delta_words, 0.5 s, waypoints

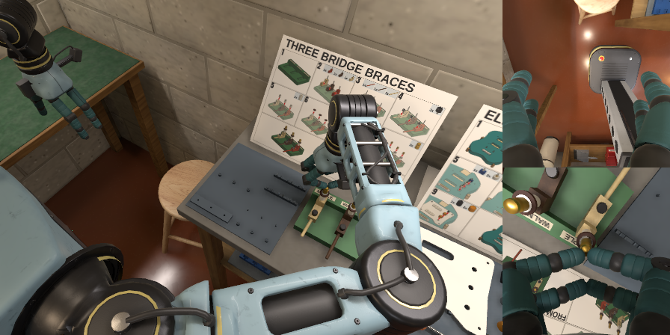R 185 606 400, 0 100 0, -100 0 -5, 1, tips 19 -9 109, 19 9 109, -19 6 108, -19 -6 108. L -392 506 500, 0 100 0, 86 0 -52, 112, tips 19 66 131, 19 -66 131, -19 -66 131, -19 66 131. Base. Camera 1553, 2 81 59, 100 -2 0

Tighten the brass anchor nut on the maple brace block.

R right 19 down 2 near 14 cw 76 close 1t500504497i500493495m500496497r500504497 L right 0 tipaway 0 B500500500
